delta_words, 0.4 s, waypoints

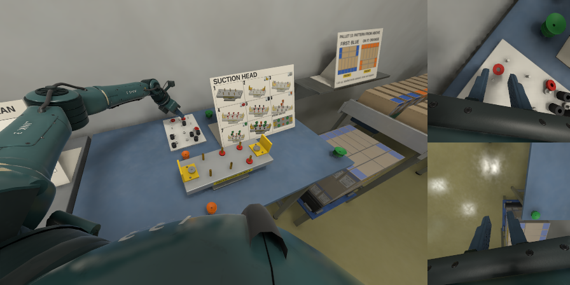R 480 177 165, 0 100 0, -58 0 82, 29. L -182 437 630, 34 87 37, 74 0 -67, 34. Base. Head 15 46. Camera 1339, 0 72 69, 100 0 0

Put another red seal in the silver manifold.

R down 1 tipaway 0 L right 14 down 29 away 13 tipaway 0 B500500500
